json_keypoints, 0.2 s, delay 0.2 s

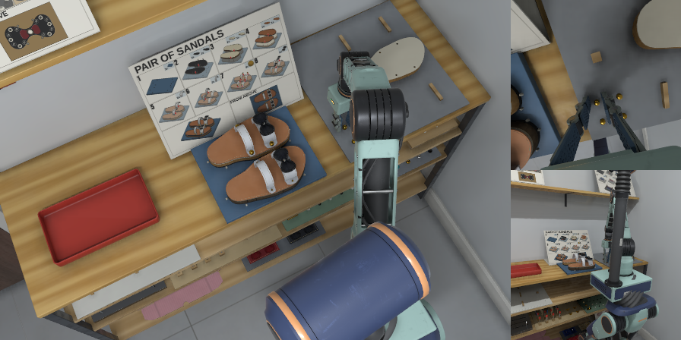R 465 -207 30, 0 -1 -100, 0 -100 1, 26. Base. Camera -124 277 1428, 38 -13 -92, -44 -90 -5
{"arm": {"points": [465.8, -206.2, 149.6, 465.3, -183.7, 29.5, 465.3, -230.1, 29.8]}, "base": [0.0, 0.0, 0.000]}

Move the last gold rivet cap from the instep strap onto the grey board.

{"arm": {"points": [466.8, -206.5, 160.6, 466.2, -183.7, 40.5, 466.4, -229.9, 40.6]}, "base": [-0.1, 0.0, 0.000]}
